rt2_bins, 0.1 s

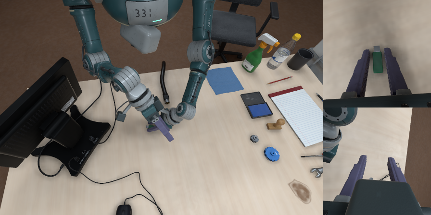R 437 13 208, 48 45 -76, 83 4 55, 40. L 323 -35 15, -16 -58 -80, -96 27 0, 27. Camera 625 -62 753, -46 12 -88, 19 98 3

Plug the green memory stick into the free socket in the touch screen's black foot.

0 128 128 128 128 128 128 128 128 128 128 128 128 128 255
